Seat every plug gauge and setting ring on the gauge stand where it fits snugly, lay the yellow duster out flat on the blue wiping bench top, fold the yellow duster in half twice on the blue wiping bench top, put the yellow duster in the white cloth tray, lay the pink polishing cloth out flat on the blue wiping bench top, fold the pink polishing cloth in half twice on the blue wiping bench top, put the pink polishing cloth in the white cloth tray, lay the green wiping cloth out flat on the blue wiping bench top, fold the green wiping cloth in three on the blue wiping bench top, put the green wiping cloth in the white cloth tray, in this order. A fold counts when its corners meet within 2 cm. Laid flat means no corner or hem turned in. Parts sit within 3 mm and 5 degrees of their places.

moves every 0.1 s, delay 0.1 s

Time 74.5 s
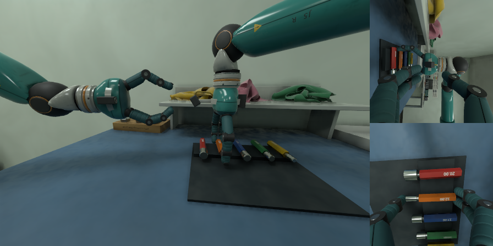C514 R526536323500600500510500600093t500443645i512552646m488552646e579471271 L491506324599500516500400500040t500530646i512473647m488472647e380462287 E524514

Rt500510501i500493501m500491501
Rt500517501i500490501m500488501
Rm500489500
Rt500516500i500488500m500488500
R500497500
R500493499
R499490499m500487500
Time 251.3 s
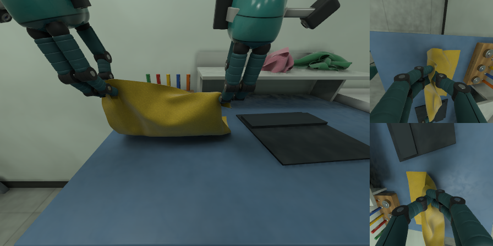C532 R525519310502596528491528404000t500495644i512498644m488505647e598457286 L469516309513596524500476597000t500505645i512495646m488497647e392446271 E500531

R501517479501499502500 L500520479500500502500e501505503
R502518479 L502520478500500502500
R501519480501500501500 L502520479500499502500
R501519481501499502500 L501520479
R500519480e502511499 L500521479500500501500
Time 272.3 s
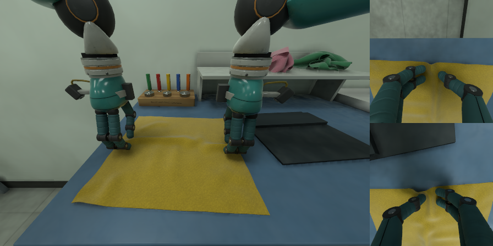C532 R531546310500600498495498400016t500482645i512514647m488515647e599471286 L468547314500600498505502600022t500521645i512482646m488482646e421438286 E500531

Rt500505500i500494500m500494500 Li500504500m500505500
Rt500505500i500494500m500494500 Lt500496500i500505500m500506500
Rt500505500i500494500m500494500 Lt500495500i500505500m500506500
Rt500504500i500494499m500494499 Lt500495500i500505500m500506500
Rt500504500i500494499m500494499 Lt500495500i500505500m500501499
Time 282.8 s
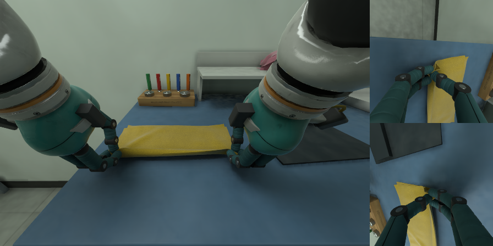C532 R530544301500591542499542409000t500493643i512504646m488506646e602472284 L467544301500590543501457590000t500506644i512495646m488492644e414439283 E500531

Rt500484502i500518501m500516501 Lt500517501i500483501m500488502
Rt500493501i500508501m500508501 Lt500507501i500492501m500494501
Lt500502500m500498500
Ri500499500
R500499499 L500500499499500500500
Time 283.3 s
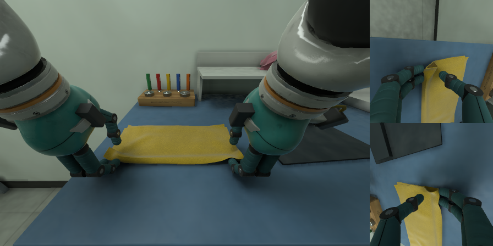C532 R530544301500591542499542409029t500476646i512523647m488523647e602472284 L467544301500590543501457590029t500524645i512477647m488478646e414439283 E500531

R500498498499500500500m500499500 L500500499498500500500i500501500
R500498497497500500500 L499498498497500500500
R500497496494500500500 L500497496495500500500
R500496495493500500500 L500496494493500500500
R501494494492500500500 L500494493492500500500
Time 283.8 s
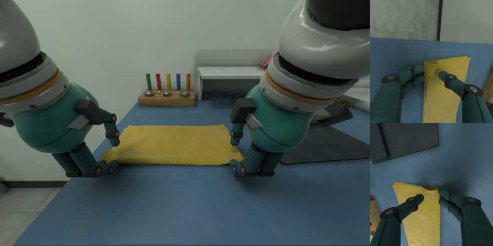C532 R530543299500593537499537407028t500477646i512522647m488522647e603471284 L467543299500593537501463593028t500523645i512478647m488478646e413437283 E500531

R500489495491500500500e501486500 L500489495491500500500e502481492
R499482498491500500500 L500483498491500500500
R499478500491500500500 L500479500491500500500
R499478500491500500500 L500478500491500500500
R499478501492500500500 L500479501492500500500
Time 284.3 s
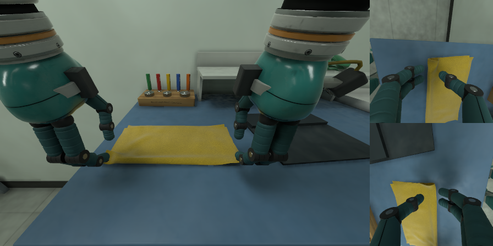C532 R530533297500598520499520402028t500477646i512522647m488522647e604462283 L467534297500598520501480598028t500524645i512478647m488478646e412426277 E500531

R499480501492500500500 L500481502492500500500
R500486501494500500500 L500486501494500500500
R501491500496500500500 L500491500496500500500
L500496500e502496498
hold
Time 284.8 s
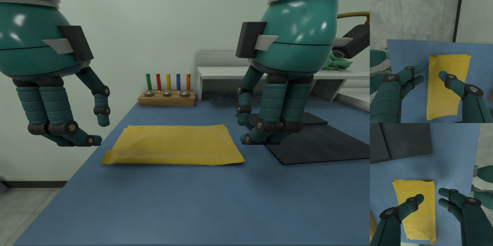C532 R530526297500599511499511401028t500477646i512522647m488522647e604459283 L467527297500599511500489599028t500524645i512478647m488478646e410423274 E500531

R500500500
hold
hold
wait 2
R500499501
hold
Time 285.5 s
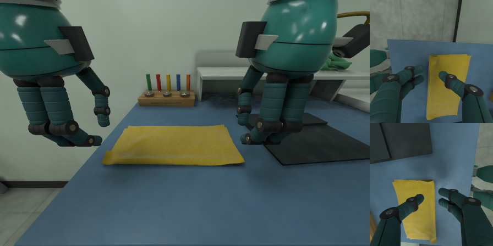C532 R530527297500599511500511401028t500477646i512522647m488522647e604459283 L467528297500599511501489599028t500524645i512478647m488478646e411423274 E500531

hold
hold
L500503502499500500500t500507500i500493500m500493500
L499506505498500500500t500511500i500489500m500489500
L499512510496500500500
L500518513494500500500t500505500
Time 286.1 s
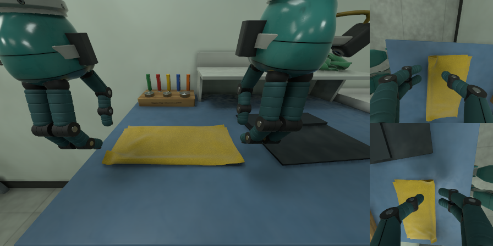C532 R530526297500599511499511401028t500477646i512522647m488522647e604459283 L467529299500600509501491600043t500531645i512471647m488471646e411424274 E500531

L500520515494500500500
L500519515494500500500
L500517512496500500500
L500515507497500500500
L499511504
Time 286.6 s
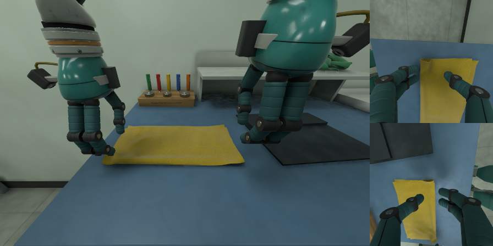C532 R530526297500599511500511401028t500477646i512522647m488522647e604459283 L467539305500600499501501600049t500534645i512467647m488467646e414433281 E500531

L499509502
L499509501
L500510500
L500509501
L499508502
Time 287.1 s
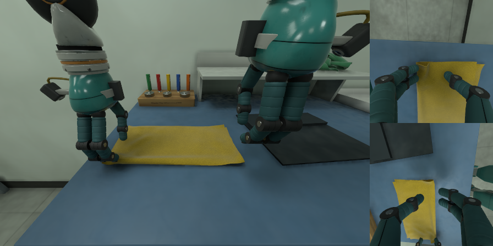C532 R530526297500599511500511401028t500477646i512522647m488522647e604459283 L467545306500600498501502600049t500534645i512467647m488467646e415437283 E500531

L500506502
L500504501
L500502500
hold
hold
Lt500519500
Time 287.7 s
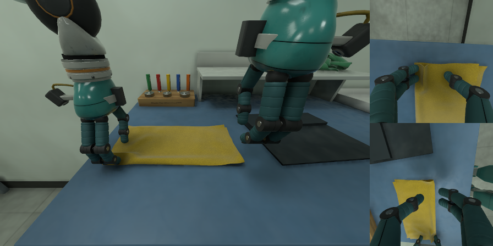C532 R530526297500599511499511401028t500477646i512522647m488522647e604459283 L466547307500600498501502600049t500534645i512467647m488467646e416439284 E500531

L500501500
Lt500517500
R500500500 Lt500510500
hold
hold
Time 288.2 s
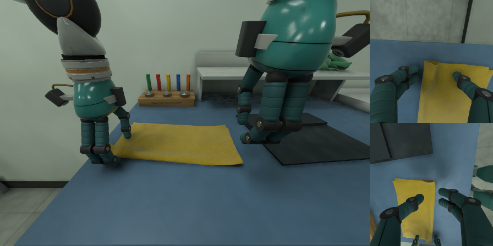C532 R530527297500599511500511401028t500477646i512522647m488522647e604459283 L466547307500600498501502600069t500554646i512467647m488467646e416439284 E500531

L500501500
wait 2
L500497500
L500493500
L500490504500502500500
L500489509500504500500
L500494514500505500500
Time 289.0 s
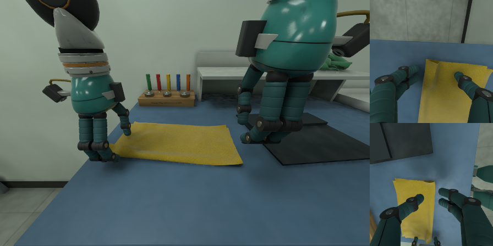C532 R530526297500599511499511401028t500477646i512522647m488522647e604459283 L466544307500600498502502600071t500555646i512467647m488467646e415438283 E500531

L500500515501505500500
L501506511501504500500
L501508505
L501509501e505503504
L501508500
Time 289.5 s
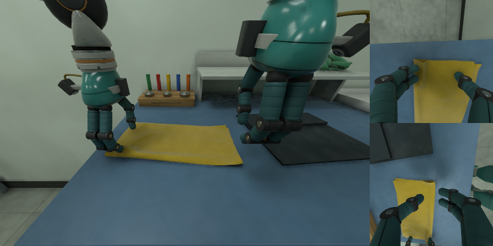C532 R530526297500599511500511401028t500477646i512522647m488522647e604459283 L467545313500600499509501600071t500555646i512467647m488467646e416440285 E500531

L501507501
L500504501
L500504500
L500504500
hold
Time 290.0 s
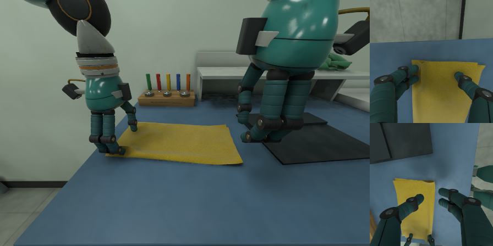C532 R530526297500599511499511401028t500477646i512522647m488522647e604458283 L467546313500600499509501600071t500555646i512467646m488467646e417440285 E500531

hold
Lt500506500
hold
Lt500506500
Lt500506500
Lt500506500
Lt500506500
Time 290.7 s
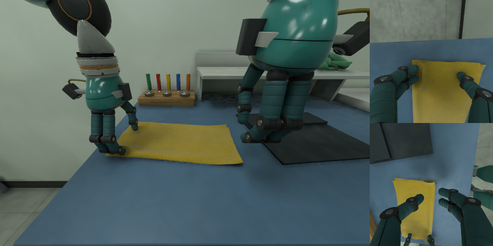C532 R530526297500599511500511401028t500477646i512522647m488522647e604458283 L467546313500600499509501600077t500561646i512467646m488467646e417440285 E500531

Lt500506499
Lt500505499
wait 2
Lt500502500
hold
L499504501500501500500
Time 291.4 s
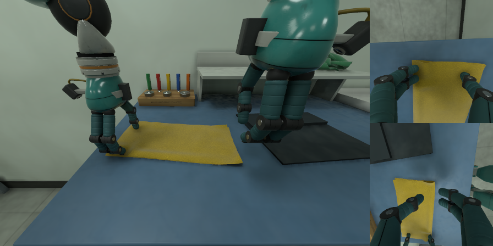C532 R530526297500599511500511401028t500477646i512522647m488522647e604458283 L467546313500600499509501600083t500567646i512467646m488467646e417440285 E500531

L499504503500503500500
L499503505500505500500
L499503506500506500500
L499504508500508500500
L500504511500510500500
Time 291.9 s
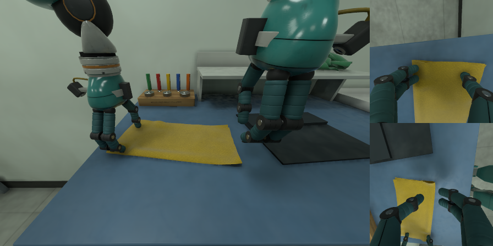C532 R530526297500599511499511401028t500477646i512522647m488522647e604458283 L467546316500600499518501598083t500568646i512467646m488467646e417441286 E500531

L500504512500512500500
L500503514500513500500
L501503515500514500500
L502503515500515500500
L503502515500516500500
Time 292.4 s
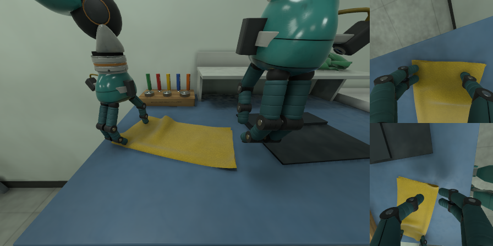C532 R530526297500599511499511401028t500477646i512522647m488522647e604458283 L468546323500600499539501592083t500568646i512467646m488467646e418444287 E500531

L504502516500516500500
L505502516500516500500
L506502516500516500500
L508502515500516500500
L509502514500516500500
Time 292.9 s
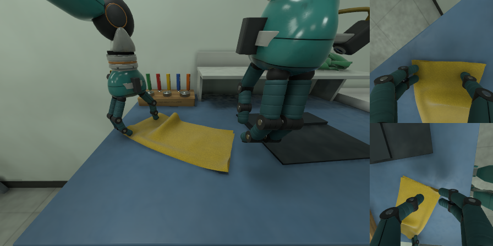C532 R530526297500599511500511401028t500477646i512522647m488522647e604458283 L471546332499600499566501575083t500568646i512467646m488467646e423450290 E500531

L510502514500516500500
L509502514500515500500
L510501514500516500500
L510501513500516500500
L512502512500516500500
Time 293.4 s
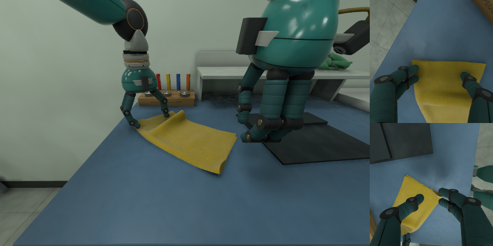C532 R530526297500599511499511401028t500477646i512522647m488522647e604458283 L475546338499600499583501555083t500568646i512467646m488467646e427454292 E500531

L513502510500515500500
L514502509500515500500
L515503509500516500500
L515503508500516500500
L515503507500515499500
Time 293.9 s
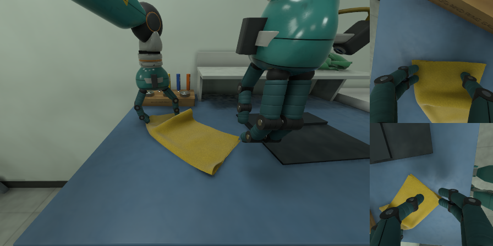C532 R530526297500599511499511401028t500477646i512522647m488522647e604458283 L482546344499600500596501529083t500568646i512467646m488467646e435459294 E500531

L515503506500514500500
L514503504500512500500
L512503503500511500500
L509503502500509500500
L507503502500507500500
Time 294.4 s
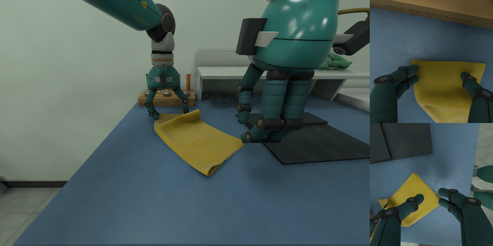C532 R530526297500599511499511401028t500477646i512522647m488522647e604458283 L489546347499600500600501507084t500568646i512467646m488467646e443462294 E500531

L505503502500505500500
L503504501500503500500
L502504501500502500500
hold
hold
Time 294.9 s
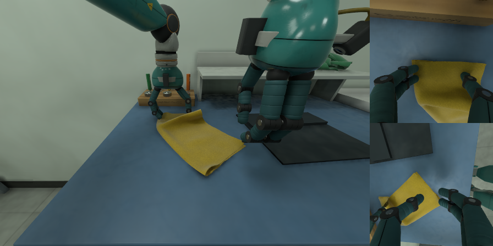C532 R530526297500599511500511401028t500477646i512522647m488522647e604458283 L492546348499600501600501500084t500568646i512467646m488467646e445463294 E500531

hold
R499501501500499500500t500494500i500506500m500506500
R498503502499497500500
R497505504499494499500
R496506506498492499500
R494508508498489499500
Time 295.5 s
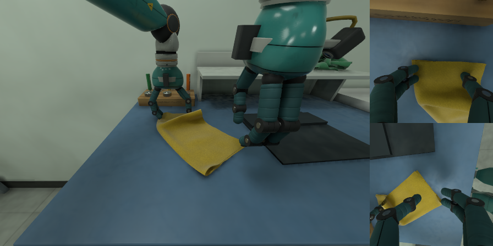C532 R529528299500600509508509401040t500471646i512528647m488527647e602460284 L491546348499600501600501500084t500568646i512467646m488467646e445463294 E500531

R491510510497487499500
R490511512497485499500
R490512512497484500500e488505506
R491512512497484499500
R491511512497484499500
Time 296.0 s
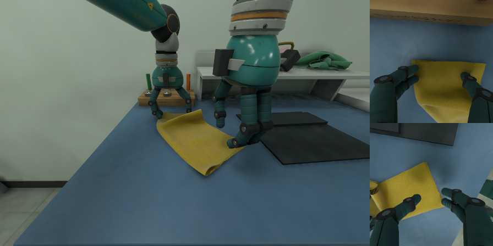C532 R524534304500600503535503406040t500471646i512528647m488528647e596463287 L492546348499600501600501500084t500568646i512467646m488467646e445463294 E500531

R491511512497484499500
R492512511497485499500
R494513509497488499500
R495512507498491500500
R497511505500495500500
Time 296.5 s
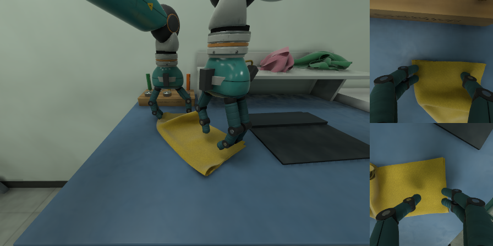C532 R520540309502600498555497417040t500471646i512528647m488528647e590467290 L492546348499600501600501500084t500568646i512467646m488467646e445463294 E500531

R498510504500497500500
R499509503
R499509502500499500500
R499509502501499500500
R499508501
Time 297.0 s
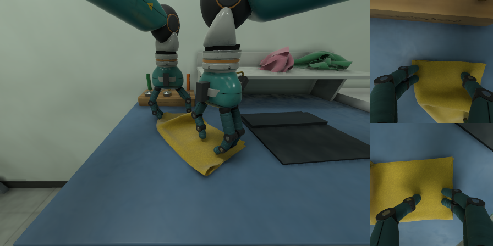C532 R519545310502600498559497420040t500471646i512528647m488528647e588470290 L492546348499600501600501499084t500568646i512467646m488467646e445463294 E500531

R498505498500502500500
R497503493500505500500
R495501489500508500500
R494501487500510500500
R492502487499510500500
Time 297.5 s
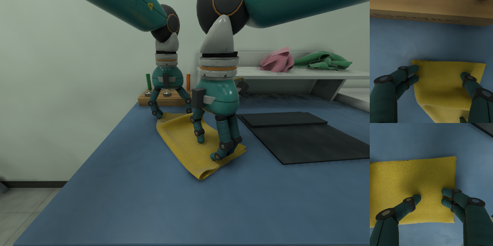C532 R518546307502600499552498415040t500471646i512528647m488527647e587471291 L491546348499600501600501500084t500568646i512467646m488467646e445463294 E500531

R491502488499510500500m500501500
R490502488500510500500
R490502488500511500500
R490502489499511500500t500501500
R489502489499510500500
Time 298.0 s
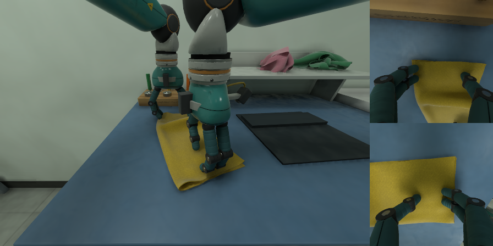C532 R512546300501600498533498406040t500471645i512528647m488528646e584473291 L492546348499600501600501500084t500568646i512467646m488467646e445463294 E500531

R488502489500510500500i500501500
R488502490500510500500
R488502491499510500500
R488501491499509500500
R489502492499509500500
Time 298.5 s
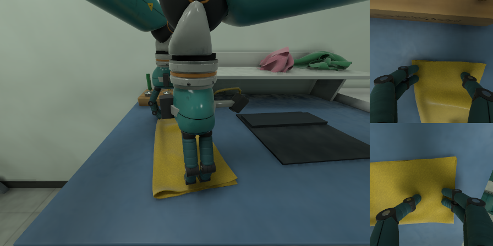C532 R506546295501600498515498401040t500471645i512528646m488528646e579474293 L492546348499600501600501500084t500568646i512467646m488467646e445463294 E500531

R489502493500508500500
R490501494500507500500
R491501494499507500500
R493501496499506500500t500499500
R495501498500504500500
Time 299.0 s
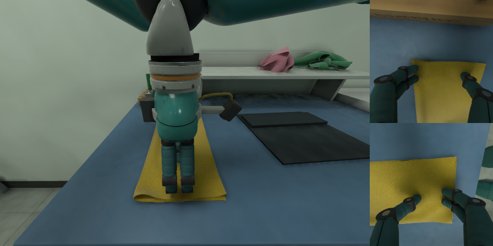C532 R501546292500600498502498400040t500471645i512528646m488528646e574475293 L492546348499600501600501499084t500568646i512467646m488467646e445463294 E500531

hold
Rt500501500
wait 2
R500497500 L500499499
R500492500 L500494498499499500500
R500486502 L499487497499496499500
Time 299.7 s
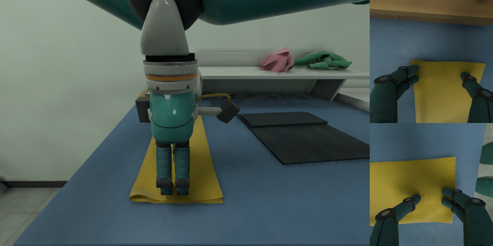C532 R500546291500600498500498400041t500470645i512528646m488528646e574475293 L492546347499600501600501499084t500568646i512467646m488467646e445463294 E500531

R502483504500500501500 L497483495499493499500
R506489506500500502500 L495488491499488499500e491485498
R509496509 L495496489499484499500
R510499510499500502500 L494499489498482498500
R510500509 L494501488498482498500
